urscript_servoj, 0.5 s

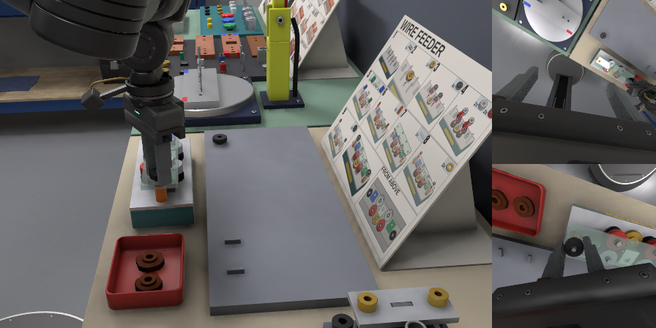R joints 64 61 -84 129 -85 -20 144, 346 -365 96, -1 -1 -100, -21 98 0, 29. L joints 141 -4 -119 96 -51 48 -167, 457 -10 447, 0 0 -100, 0 -100 0, 110. Torso joints 864. Camera 196 -1110 504, 33 82 -47, 93 -38 -2
servoj([1.1163, 1.0667, -1.4689, 2.2514, -1.4801, -0.3501, 2.5156]) # right
rq_move(187) # right
servoj([2.4685, -0.0667, -2.0779, 1.6716, -0.8859, 0.8353, -2.9100]) # left
rq_move(0) # left
set_torso([0.864])

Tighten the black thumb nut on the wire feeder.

servoj([1.1159, 1.0668, -1.4687, 2.2506, -1.4798, -0.3501, 2.5147]) # right
rq_move(152) # right
